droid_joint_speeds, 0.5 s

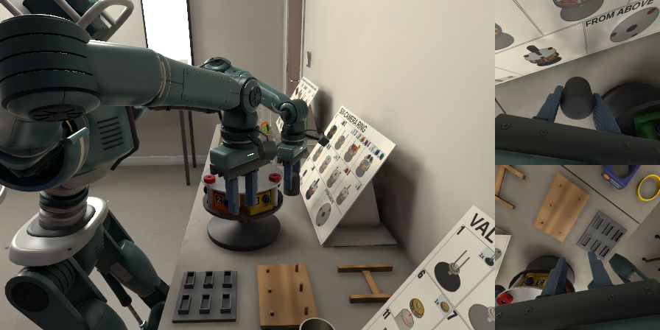R joints 129 45 -126 112 -67 75 101, 417 -206 197, 0 0 -100, -71 -70 0, 36. L joints 100 18 -116 70 -72 73 16, 560 113 92, 0 0 -100, -51 -86 0, 47. Torso joints 411. Base. Camera 424 -774 505, 1 93 -37, 100 -2 -2

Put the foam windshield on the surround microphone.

[0.00, 0.00, 0.00, 0.00, 0.00, 0.00, 0.00, 0.68, 0.43, 0.02, 0.20, 0.21, 0.22, 0.40, 0.19, 0.63, -0.001, 0.000, 0.000, 0.000]
